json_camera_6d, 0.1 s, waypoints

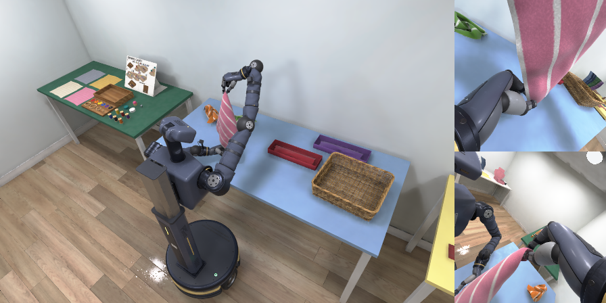R -12 -333 1548, -33 66 68, -94 -31 -15, 0, tips 14 38 126, 16 53 126, 6 45 63, -11 43 56, -22 42 51. L 14 25 1795, 81 52 -27, -58 61 -54, 0, tips 15 -39 125, 16 -53 126, 7 -45 63, -10 -43 56, -22 -42 51. Base. Camera 1336, -10 -72 -69
{"right": {"position": [-0.012, -0.333, 1.548], "rotation": [-0.109, 0.690, -0.716, -0.939, -0.307, -0.153], "gripper": 0.000, "thumb": [0.014, 0.038, 0.126], "index": [0.016, 0.053, 0.126], "middle": [0.006, 0.045, 0.063], "ring": [-0.011, 0.043, 0.056], "little": [-0.022, 0.042, 0.051]}, "left": {"position": [0.014, 0.025, 1.795], "rotation": [0.114, -0.595, -0.796, -0.578, 0.611, -0.540], "gripper": 0.000, "thumb": [0.015, -0.039, 0.125], "index": [0.016, -0.053, 0.126], "middle": [0.007, -0.045, 0.063], "ring": [-0.010, -0.043, 0.056], "little": [-0.022, -0.042, 0.051]}, "base": [0.000, 0.000, 0.000]}

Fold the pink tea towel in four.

{"right": {"position": [-0.012, -0.333, 1.548], "rotation": [-0.109, 0.690, -0.716, -0.939, -0.307, -0.153], "gripper": 0.000, "thumb": [0.016, 0.054, 0.121], "index": [0.018, 0.039, 0.121], "middle": [0.006, 0.044, 0.063], "ring": [-0.011, 0.043, 0.055], "little": [-0.021, 0.041, 0.051]}, "left": {"position": [0.014, 0.024, 1.796], "rotation": [0.114, -0.598, -0.793, -0.579, 0.609, -0.542], "gripper": 0.000, "thumb": [0.016, -0.053, 0.120], "index": [0.018, -0.040, 0.121], "middle": [0.007, -0.045, 0.063], "ring": [-0.010, -0.043, 0.056], "little": [-0.021, -0.042, 0.051]}, "base": [0.000, 0.000, 0.000]}
